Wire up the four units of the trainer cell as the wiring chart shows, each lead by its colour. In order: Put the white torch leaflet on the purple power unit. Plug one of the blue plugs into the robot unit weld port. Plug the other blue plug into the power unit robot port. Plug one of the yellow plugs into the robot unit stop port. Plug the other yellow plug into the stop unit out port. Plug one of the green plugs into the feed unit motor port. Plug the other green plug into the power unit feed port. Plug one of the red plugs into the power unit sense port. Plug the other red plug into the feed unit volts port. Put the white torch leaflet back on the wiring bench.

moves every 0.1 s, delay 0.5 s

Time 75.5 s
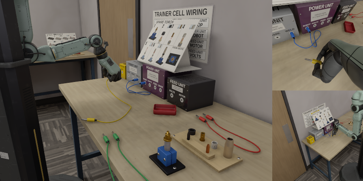C519 R461588560482588543584537460002t522539628i525567630m508554576r486552568e366537505

R509510546499518495500
R507510544498517495500
R506509541499516495500
R505507538499515495500
R504506534499513495500
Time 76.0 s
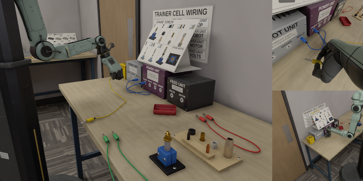C519 R467593586501591542568530433002t522539628i525567630m508555576r486552568e380536517

R503504528499511496500
R502502515500506498500
hold
R499500499t502514493i502488493
Rt502510496i501492496m500500499r500500499
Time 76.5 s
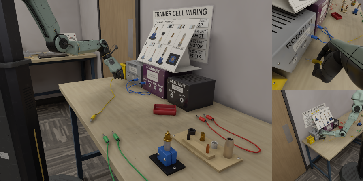C519 R471598609523590536547522414002t522539628i525567630m508555576r486552568e393529540

Rt502507497i501495497
hold
R501500501500502500500i501494497
R503500502500505500500m500500501
R504500502
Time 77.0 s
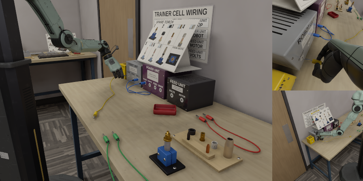C519 R472599614528590534541521411002t522539628i525567630m508555576r486552568e396524550

R505500503
R505500503
R505500503
R504499502
hold
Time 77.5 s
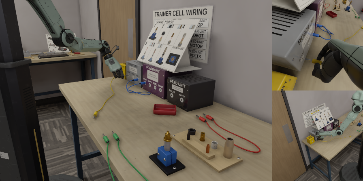C519 R473599615529590533537521409003t523539628i525568630m508554575r486552567e398523552

hold
hold
R502501501
R505501502
R506500503
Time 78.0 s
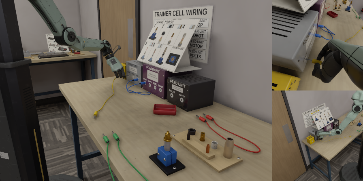C519 R476599616529590533537521409003t523539628i525568630m508555576r486552567e399521554

R506500503500501500500
R507499504t502508497i501493497r500500501
R508499505t503509497i502491496
R509500506t503511496i502490495
R508500505t503513495i502488494
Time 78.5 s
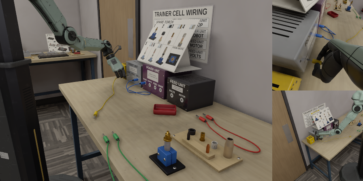C519 R477599617529590533537521409003t522539628i525568630m508555576r486552567e400520555

R509499506t503514494i502487493
R511499506t504516493i503486492
R512499507
R512500508t504515493
R512500507
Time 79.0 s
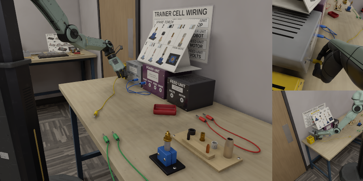C519 R479599618530590532536521409002t521539628i525568630m508555576r486552568e403518558

R509499505
hold
hold
R502500501
R497500498501500500500
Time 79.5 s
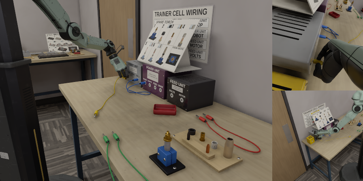C519 R482599620530590532536521409002t519540627i525567629m508555576r486552568e405515560

R497501498
Rt504514494i503487494
Rt504515493i503487493
Ri501486492
Rt501512494
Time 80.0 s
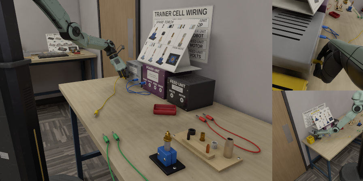C519 R482599620530589533536522409002t520540628i525567629m508555576r486552568e405516559

R500500499500500500500t500504498i498495497
R498501498t501500500i505500500
Rt502500500i505501500
Rt501499500i502501500
Ri501501500
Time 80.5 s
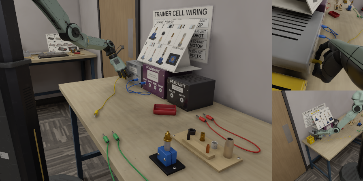C519 R482599620530589533536522409002t520539628i524567630m508555576r486552568e405516560

Rt500497500i500506500m500499504r500499503
Rt500493501i497511500m500499506r500498506
Rt500492502i496509500m500500507r500497508
Rt500497500i495504500m500500507r500498507
R500497498t500502500m500499506r500499505
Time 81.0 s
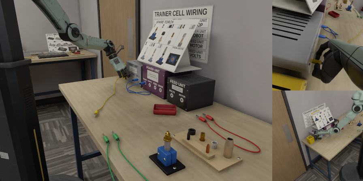C519 R481599619530589533535522409005t522537628i530569631m508555576r486552568e404516559

R499487492500500499500t500504499i497500500m500499505r500500503
R499479483r500500502
R506482469499501496500m500500502
R516488457498503493500
R520492451498505494500
